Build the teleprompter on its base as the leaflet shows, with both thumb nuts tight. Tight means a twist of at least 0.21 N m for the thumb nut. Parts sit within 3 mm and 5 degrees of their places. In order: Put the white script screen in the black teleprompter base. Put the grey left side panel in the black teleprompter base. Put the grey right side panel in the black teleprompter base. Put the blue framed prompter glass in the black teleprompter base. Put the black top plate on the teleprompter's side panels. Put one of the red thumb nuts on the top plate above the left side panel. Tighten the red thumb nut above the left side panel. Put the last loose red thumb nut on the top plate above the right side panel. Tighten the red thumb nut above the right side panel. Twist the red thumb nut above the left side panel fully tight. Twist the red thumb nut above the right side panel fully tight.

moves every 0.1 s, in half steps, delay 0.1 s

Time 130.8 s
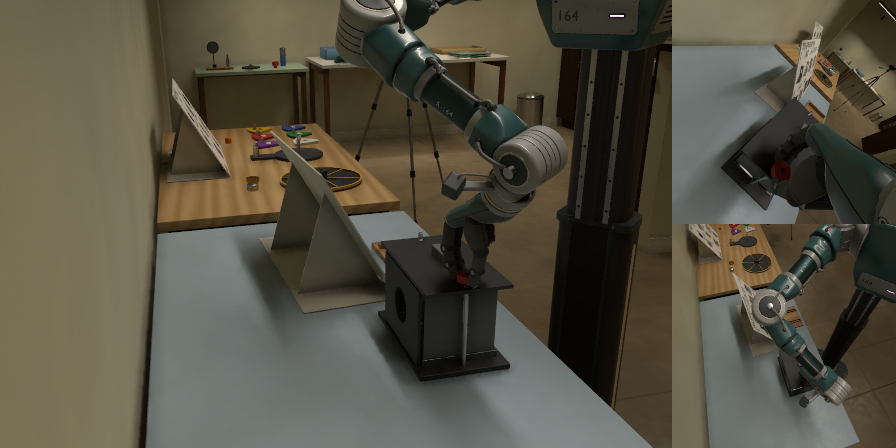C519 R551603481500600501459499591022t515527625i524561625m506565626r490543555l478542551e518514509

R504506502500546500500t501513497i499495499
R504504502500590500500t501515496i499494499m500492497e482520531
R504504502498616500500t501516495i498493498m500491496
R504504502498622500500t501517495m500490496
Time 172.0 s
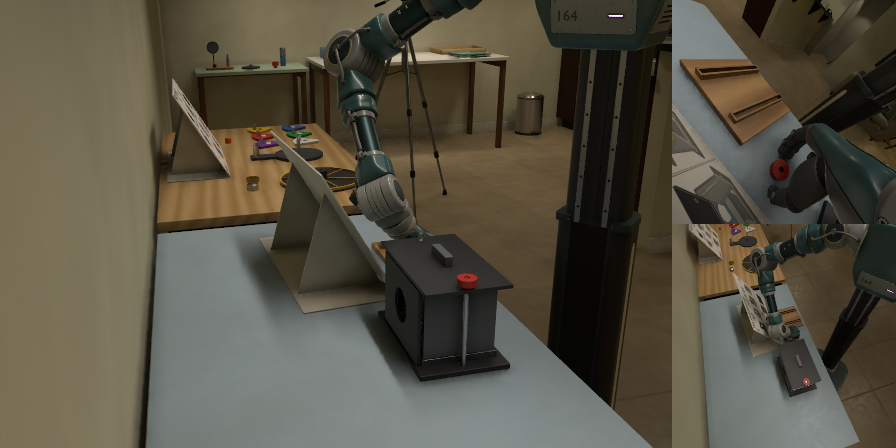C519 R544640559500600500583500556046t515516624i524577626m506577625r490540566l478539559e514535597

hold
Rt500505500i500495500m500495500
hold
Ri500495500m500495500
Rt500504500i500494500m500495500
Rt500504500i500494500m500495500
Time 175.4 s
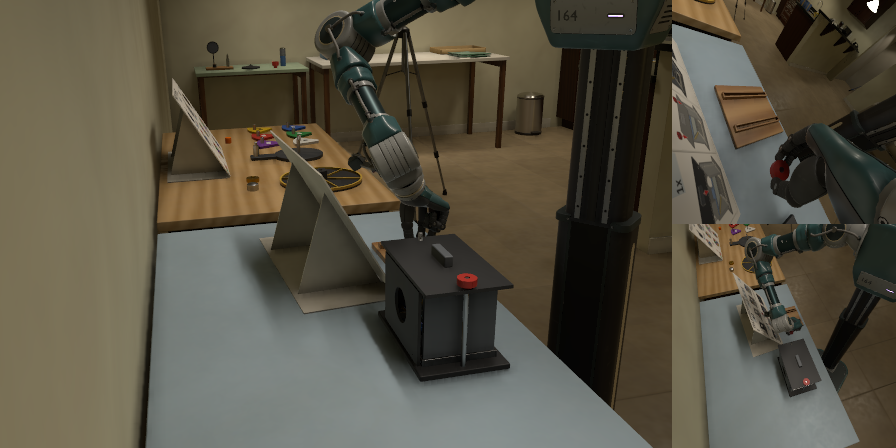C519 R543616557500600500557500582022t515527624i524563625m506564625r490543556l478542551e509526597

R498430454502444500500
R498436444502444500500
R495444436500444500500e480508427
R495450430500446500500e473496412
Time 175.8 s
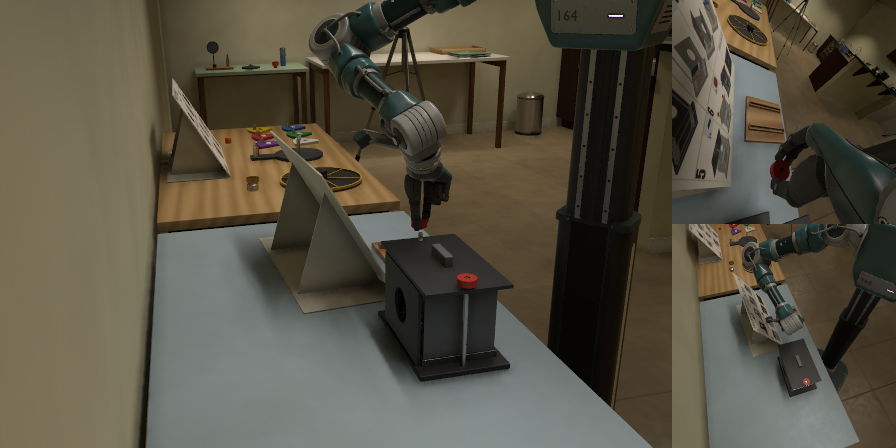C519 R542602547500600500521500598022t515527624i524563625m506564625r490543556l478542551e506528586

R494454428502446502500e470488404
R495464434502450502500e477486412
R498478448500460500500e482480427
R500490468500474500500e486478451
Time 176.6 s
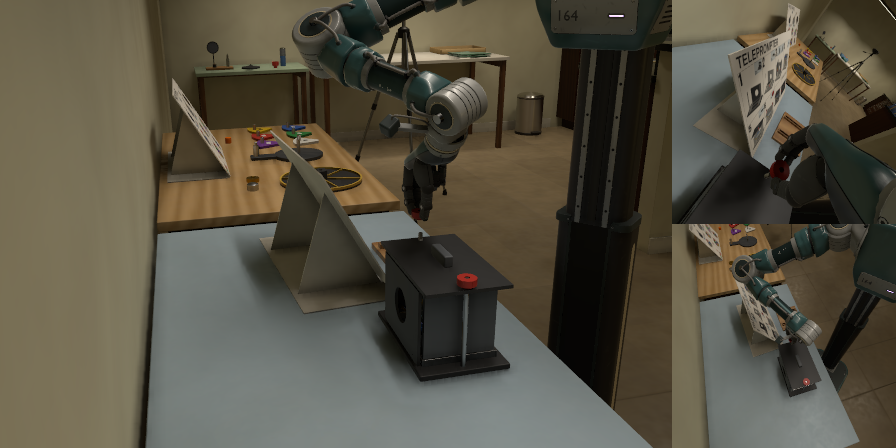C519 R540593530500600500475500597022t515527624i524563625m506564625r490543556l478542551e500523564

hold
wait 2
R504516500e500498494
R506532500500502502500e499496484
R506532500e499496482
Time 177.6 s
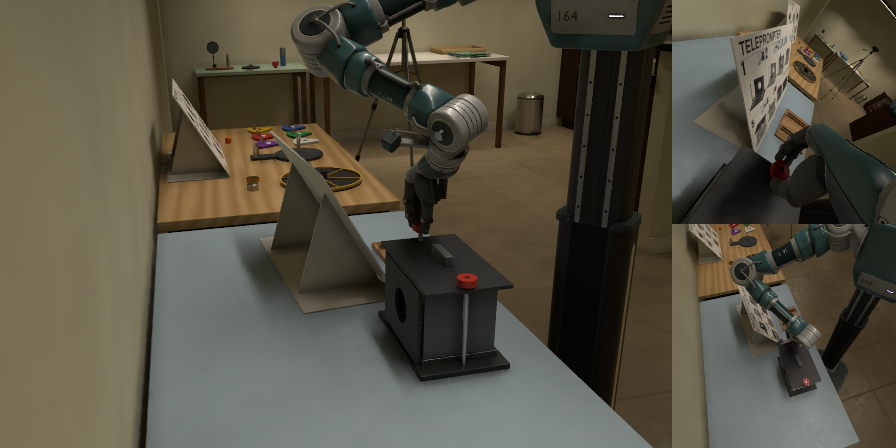C519 R541599530500600500476500597022t515527624i524563625m506564625r490543556l478542551e499522560

R502504502e495486492
R502504500e495488492
R502504500e497490492
Re498494496
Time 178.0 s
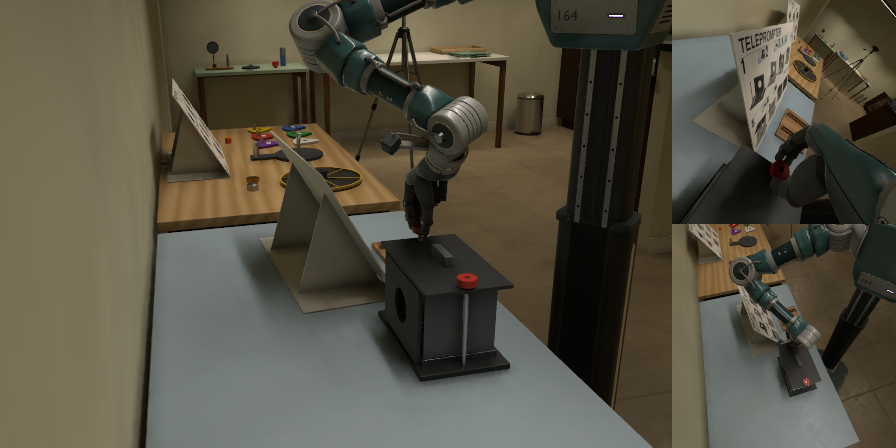C519 R541601531500600500476500597022t515527624i524562625m506564625r490543556l478542551e499520557

R504500500
hold
hold
R502502500
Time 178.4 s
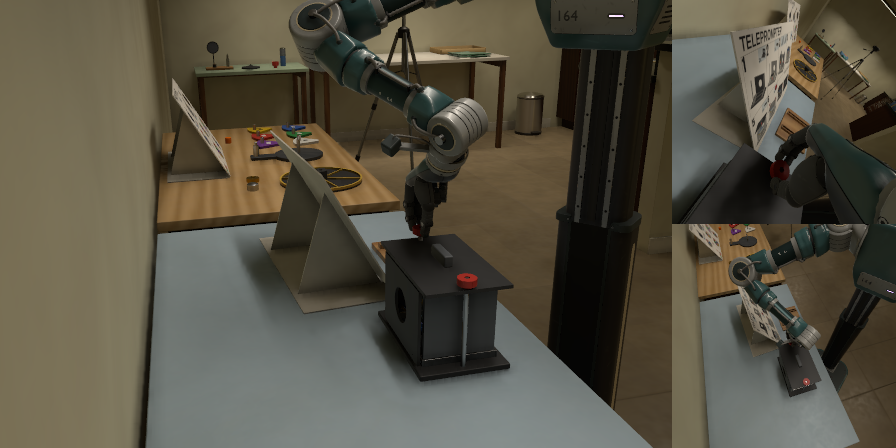C519 R541601531500600500476500597022t515527624i524563625m506564625r490543556l478542551e499520557

R502506500
R502508500
R504506500500508500500
R504502500500546500500
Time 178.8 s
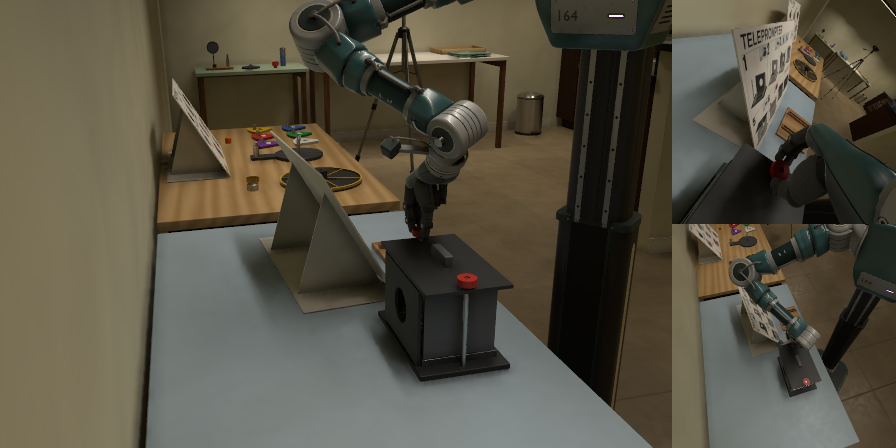C519 R541602531500600500476500597022t515527624i524563625m506564625r490543556l478542551e499520557

R504500502498590500500
R504500502498616500500
R504500500498622498500
R504500500498622498500e501478586
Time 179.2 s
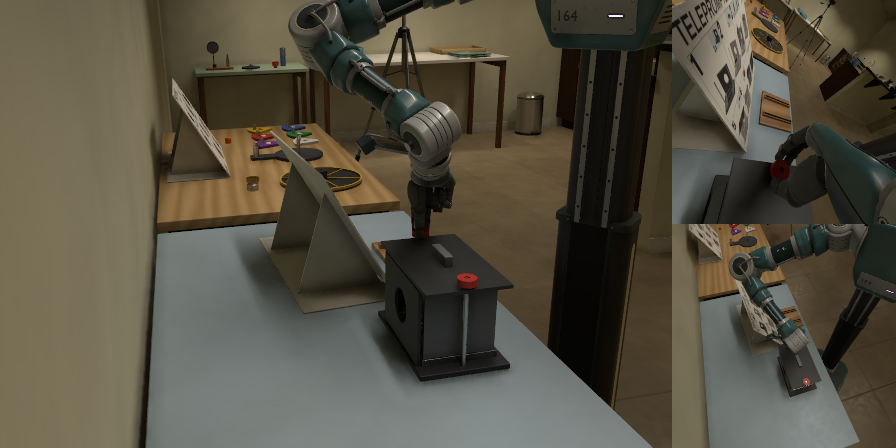C519 R541602531499600500538500593022t514527624i524563625m506564625r490543556l478542551e498520570

R504500500498622500500
R504500498498620500500
R504500498498620500500
R502500498496620500500
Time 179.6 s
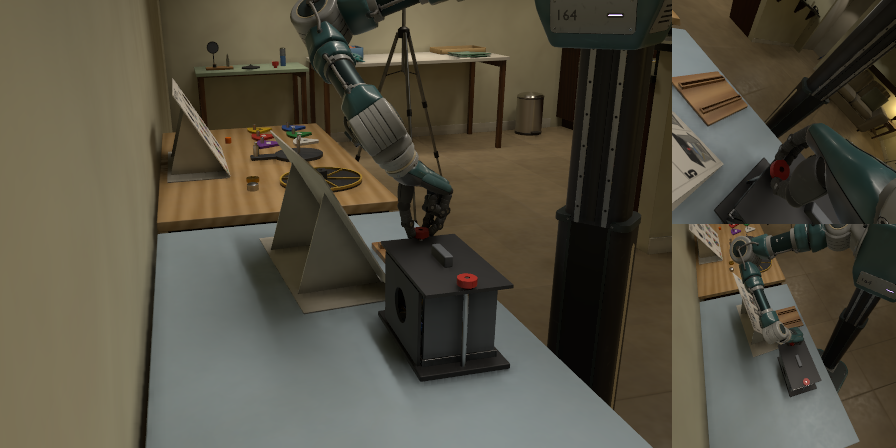C519 R541602531499600501595500532022t514527624i524563625m506564625r490543556l478542551e500514589

R502500498496620500500
R500502498498620500500
R500502498498614500500
R500502498498590500500
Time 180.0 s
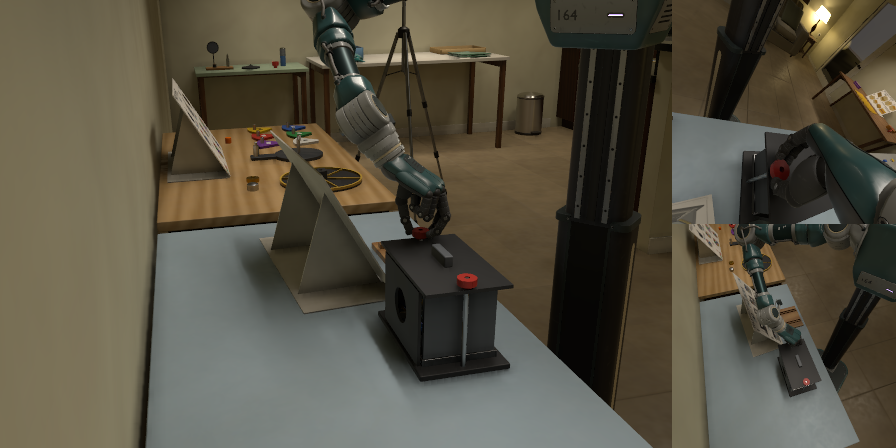C519 R542602531500600501587501450022t514527624i524563625m506564625r490543556l478542551e505506605

R500502498498564502500
R500502498498548502500t503517495i498490497
R500502500498544502500
R500502500498544502500
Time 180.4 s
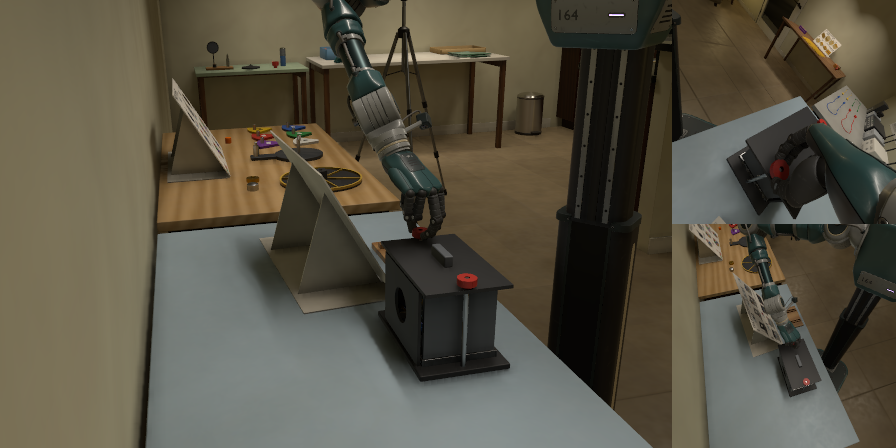C519 R542602530500600500555500417022t515527624i524563626m506564625r490543556l478542551e507503610

R500502500500544502500
R500502500500544500500e518508525
R500504500500546500500
R500502500500548502500
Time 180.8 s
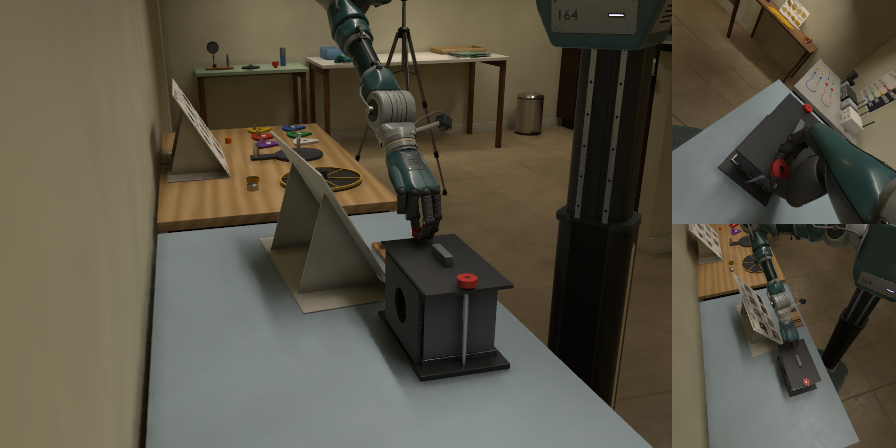C519 R542602530500600500528500404021t516527624i524563626m506564625r490543556l478542551e510504614

R500502500500550502500
R500504500500556502500
R500504500500578500500
R500504500500598500500
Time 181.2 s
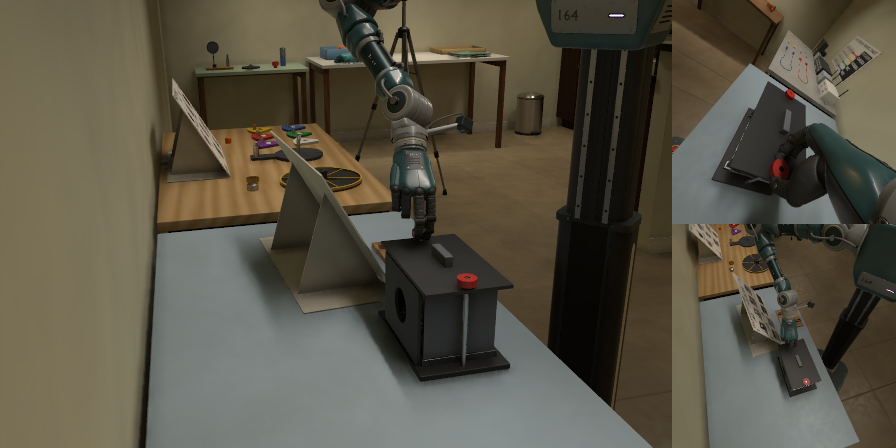C519 R541602530500600500491500400021t516527624i524563626m506564625r490543556l478542551e514509616

R500502500500612502500
R500504500500618502500e562622495
R500504500500622502500t500517495m500493497
R502502502500614500500
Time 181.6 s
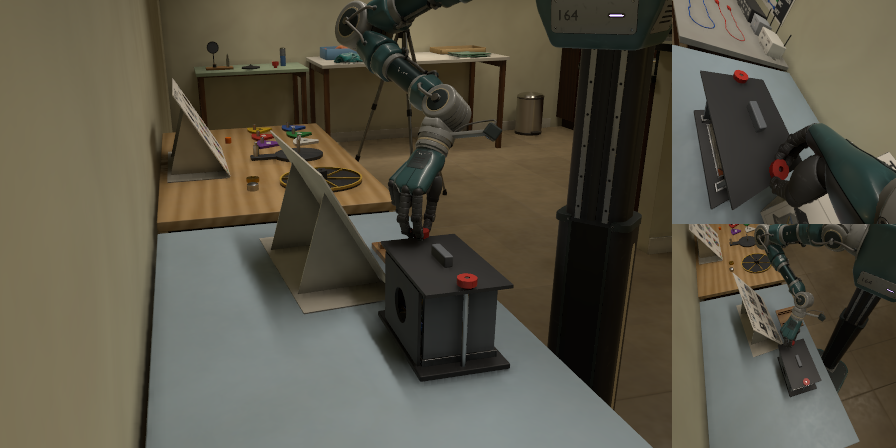C519 R541602530500600499423499436021t516527624i524563626m506563625r490543556l478542551e526532616

R502502502502576500500
hold
hold
R502502502502500500500
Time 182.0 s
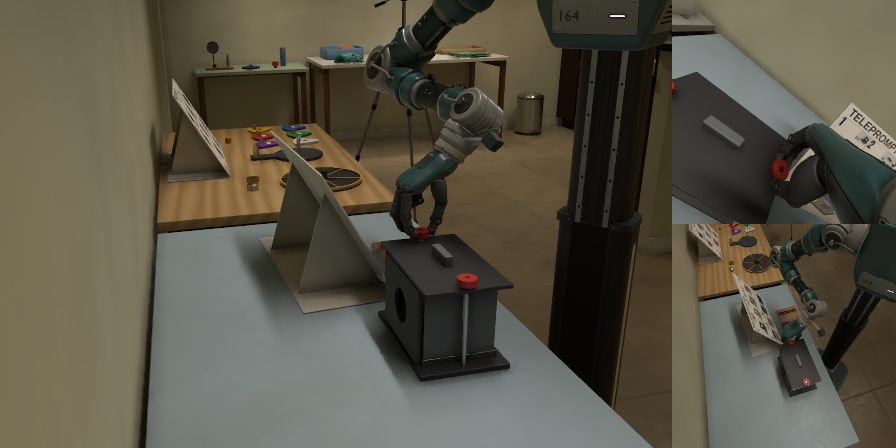C519 R541602530500600499403500475022t515527624i524563626m506563625r490543556l478542551e534543613

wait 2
Rt500513497i498492498m500495499
Rt500505499i499497499m500498499
Rt500499500i500501500m500501500
Rt500499500i500501500
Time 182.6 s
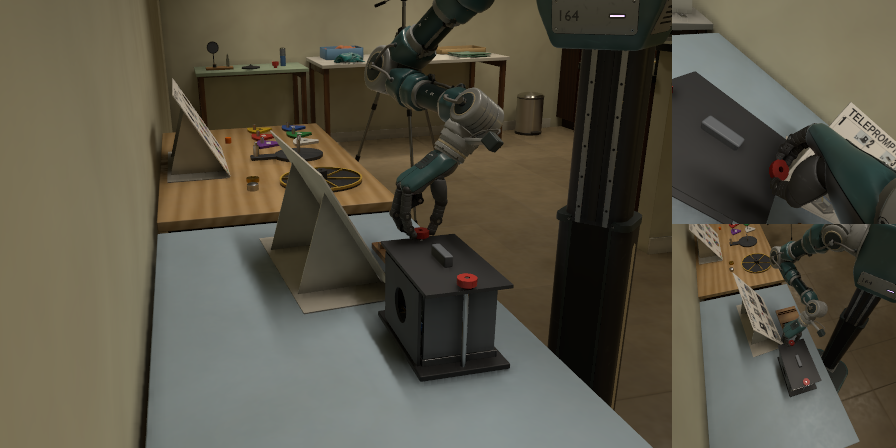C519 R541602530500600500403500476023t516526624i524563626m506563625r490543556l478542551e535543613

Rt500499500i500502500m500502500
Rt500499500i500502500m500503500
Rt500495500i500507500m500507500r500499501l500499501
Rt499495500i499508499r500499502
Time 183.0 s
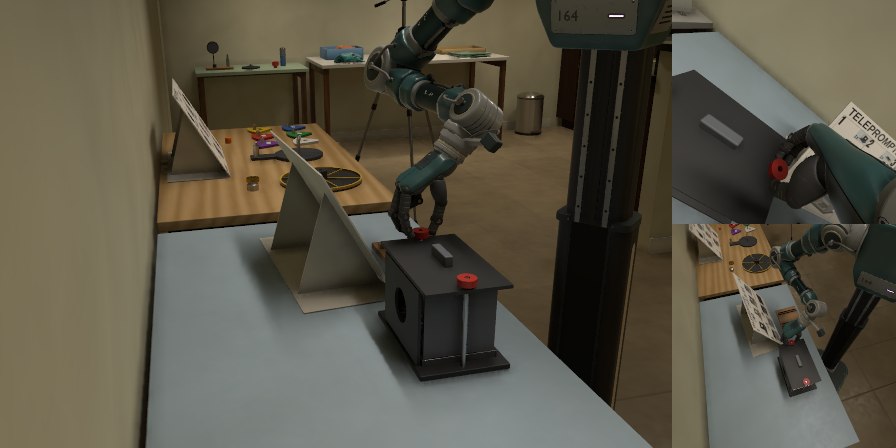C519 R541602530500600500403500476028t516524624i525567626m506566625r490543556l478542551e535543613

R504500498t499498500i499505499m500504500r500498506l501498505
Rm500502500r500499504l501499504
R502500498500492500500t500501500r500499506l501498504
R500498500500452502500t500501500r500499505l501499503
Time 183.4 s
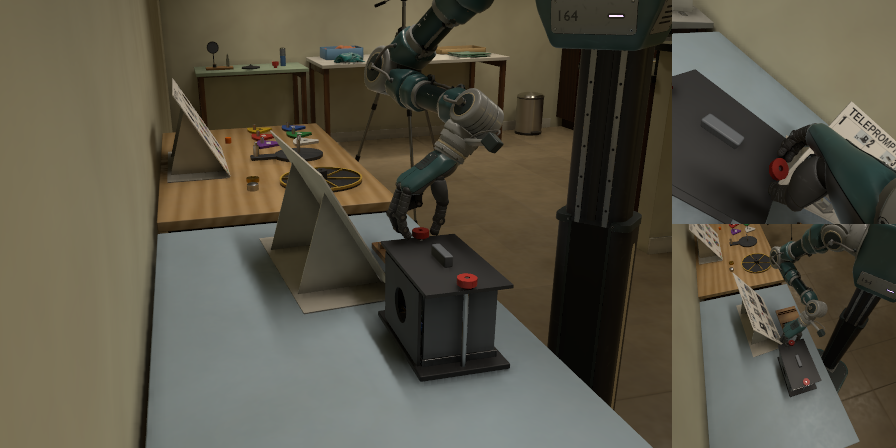C519 R541602530500600500403500475037t515520624i524573625m506572625r490541561l479539556e534543613

R500498500500408502500r500499503
R500498502502384500500r500500502
R500498500502380498500r500500501l500500501
R502496498500386498500
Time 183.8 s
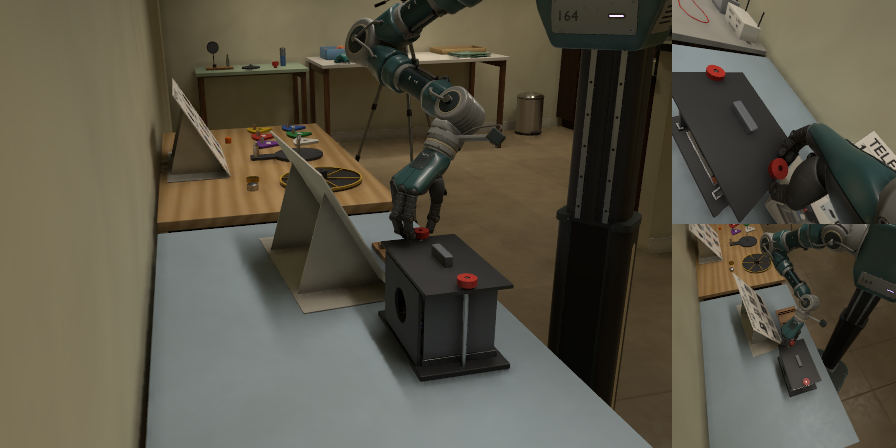C519 R541602531499600501436500423037t515521624i524573625m506572625r490540565l479538558e519520617

R504496498500396498500
R504498498500412500500l500501501
R502498498500432500500
R502498498500446498500
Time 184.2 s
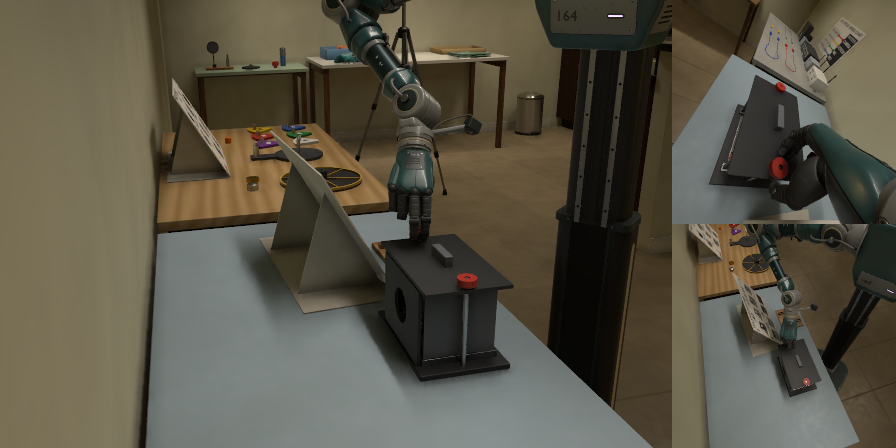C519 R541602530499600501499501400037t515521624i524573625m506572625r490540566l479539559e512506616

R500498498500454498500
R500498498500456498500e482480481
R502498498500454500500
R502498498498454500500e482486479
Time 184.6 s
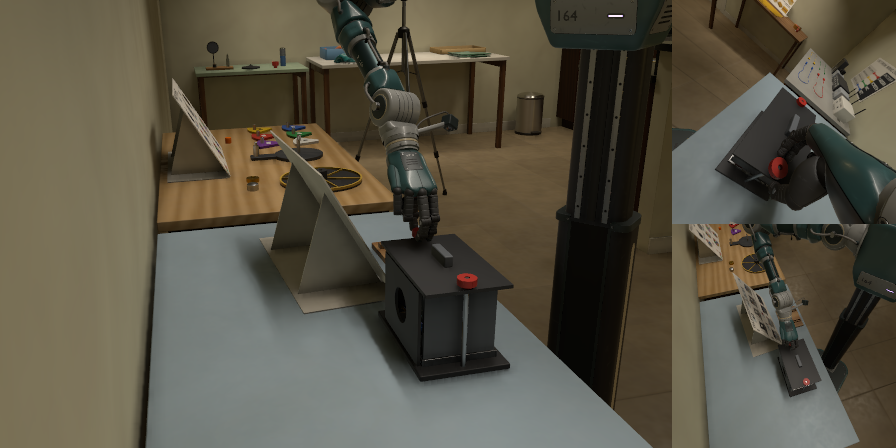C519 R541602530500600501531501405037t515521624i524573625m506572625r490540566l479539560e509503612

R506500500500454500500
R504500500500456500500
R508498499500454500500
R508498497500454500500
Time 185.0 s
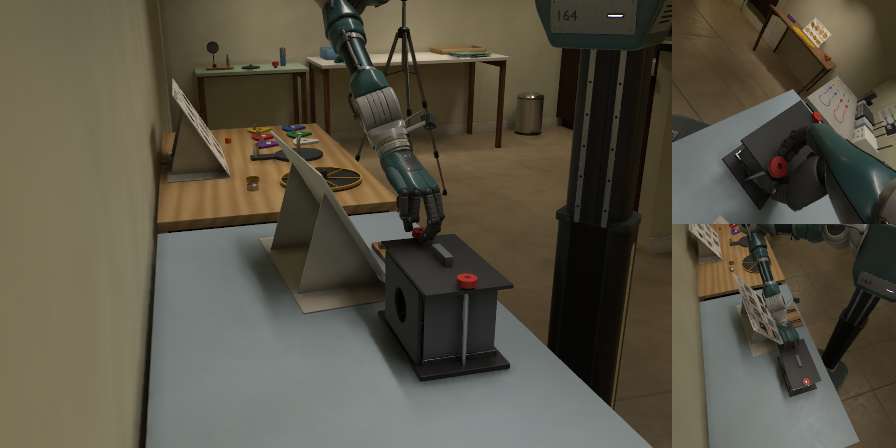C519 R540602530499600500559501419037t515521624i524573625m506572625r490540566l479539560e507503609

R508498497500436500500e484512469
R506498498502412500500
R504498496502394500500
R506498498502384500500
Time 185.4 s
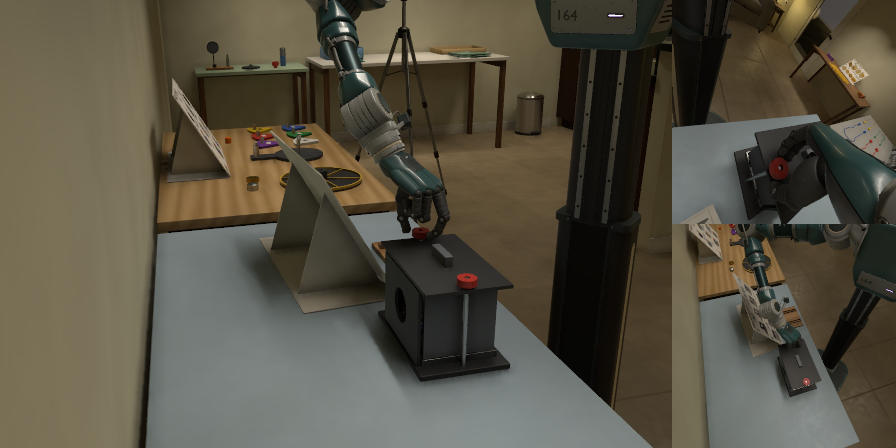C519 R541602530499600500591501459037t515521624i524573625m506572625r490540566l479539560e503508600

R506498500502380500500
R506500500502378500500
R504500502502378502500e484532401
R504500502502378502500
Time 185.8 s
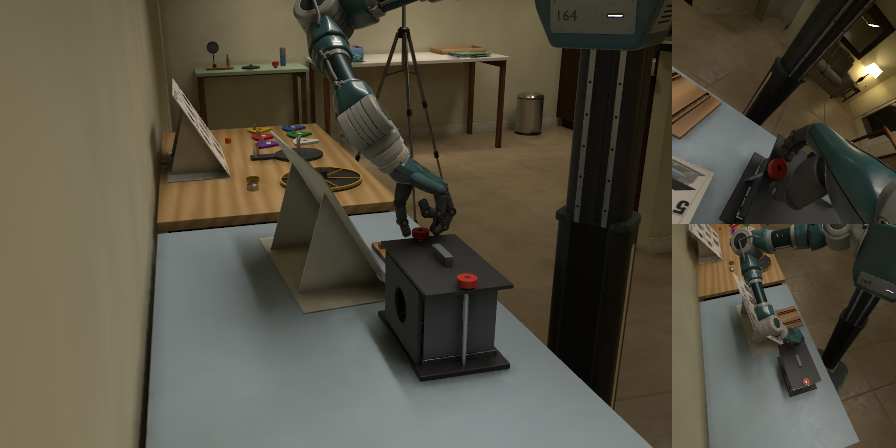C519 R541602530501600499592500540037t515521624i524573625m506572625r490540566l479539560e499516582

R502500502502378502500
R504502502502378502500e495512406
R504500502502378504500
R502500502500378504500
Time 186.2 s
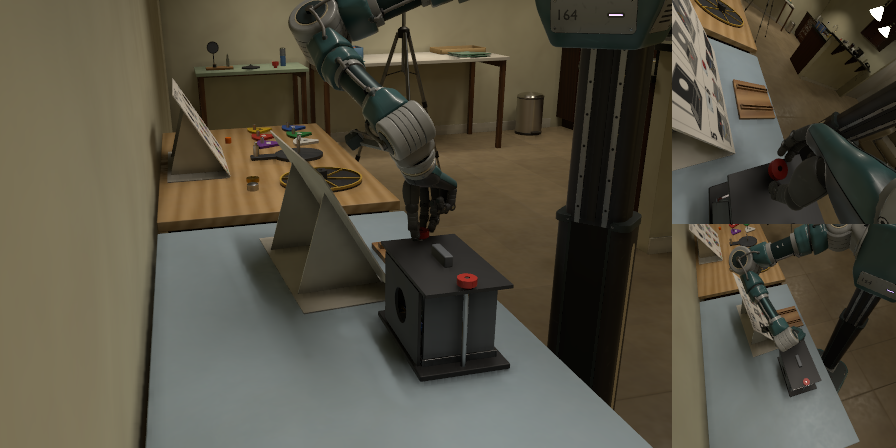C519 R541602530501600500530500595037t515521624i524573625m506572625r490540566l479539560e498519563

R502500500500402502500
R502500500500448502500
hold
hold
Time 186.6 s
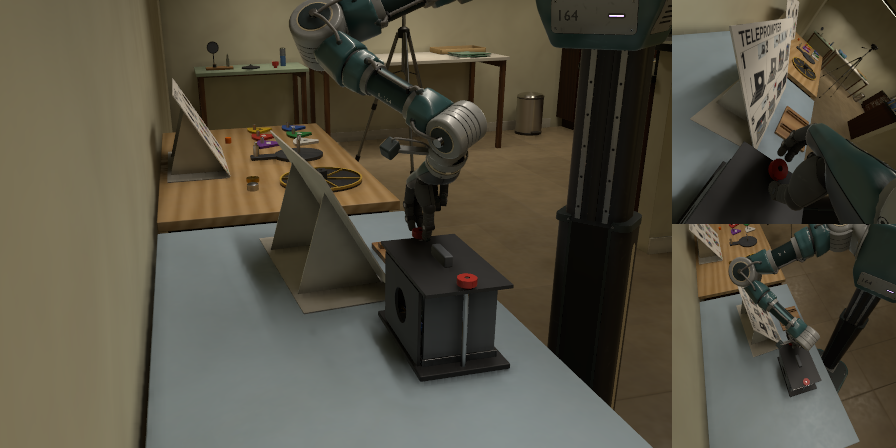C519 R541602530500600500476500597037t515521624i524573625m506572625r490540566l479539560e499520556

hold
R506502502t500505500i500496500m500496500
hold
R506502502t500505500m500496500
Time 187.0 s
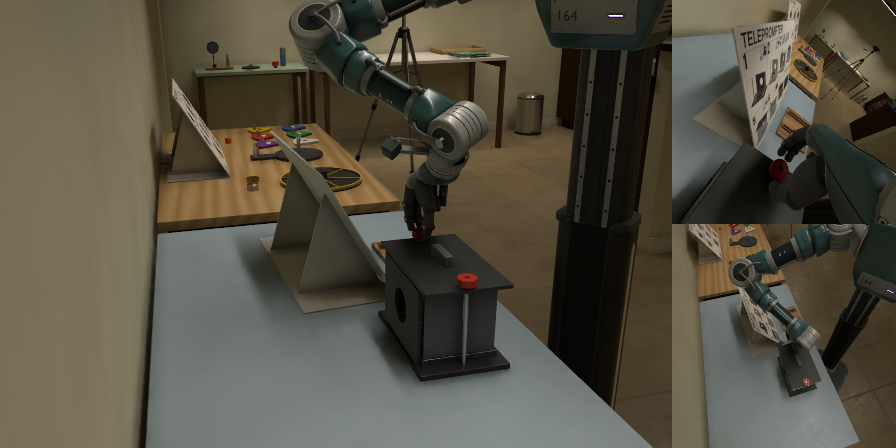C519 R541602531500600500476500597032t515524624i524571625m506570625r490540566l479539560e499520556

R504500500500508500500t500505500i500497500m500496500e498494500
R504500500500548500500t500499500i500497501m500496501e496494522
R502500500500592500500i500497501m500496501
R502500502498616500500i500501500m500495500
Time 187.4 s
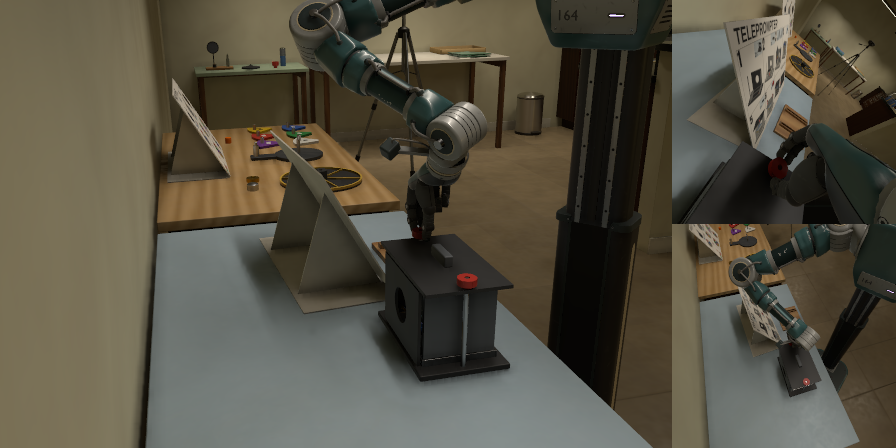C519 R542602530500600500497500600026t515525625i524568626m506565626r490540566l479539560e498520560

R502498500498620500500m500494500
R502498498498622500500t500504499i500497499m500498499e499480588
R500500496498622498500t501512498i499493499m500496498r500500498l500500498
R500500498498622498500t502518496i499490498m500494496r500500497
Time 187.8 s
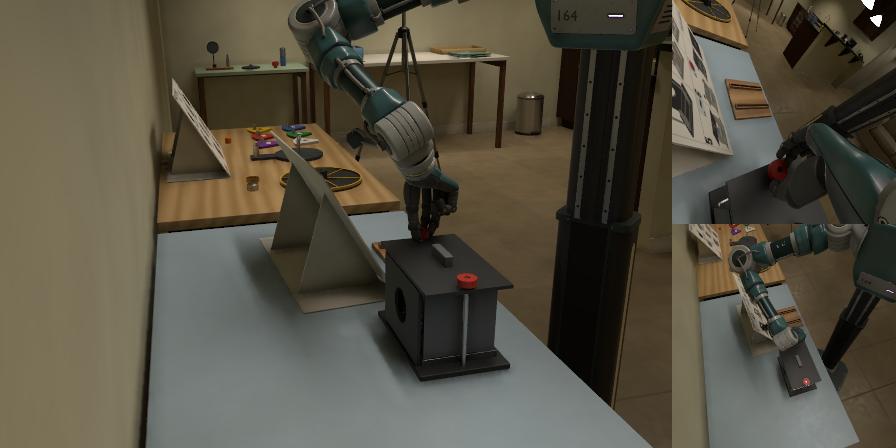C519 R542602530499600501573500568025t514525624i524566625m506562626r490540566l479539560e498517577

R500500500498622500500t503518495i499492498m499491496r500500497l501500497
R500500502498622500500i499491498r500500497
R500500502498622500500r500500497l501501498e523454592
R500500502498620500500r500500497l500500498
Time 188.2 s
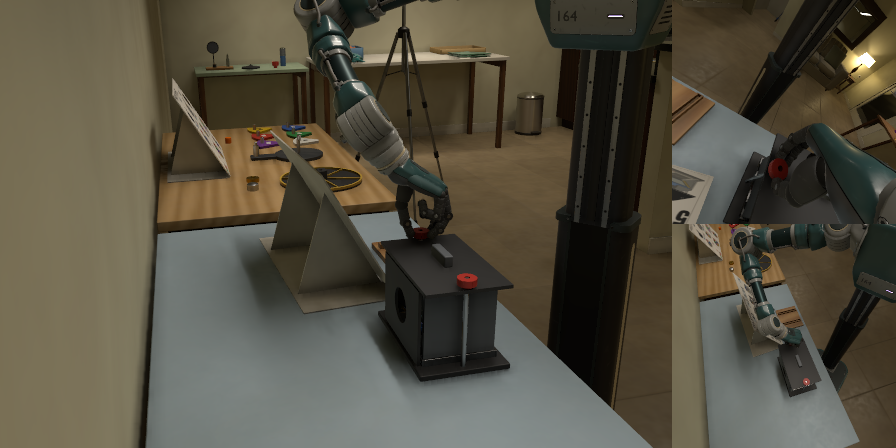C519 R541603530500600501599500490021t513527624i524564625m506562625r490540562l479539556e502510597

R500500502498614502500r500500497l500500498
R500500504498590502500
R502500504496564500500t504516496r500501497l500501498
R502502504498548500500
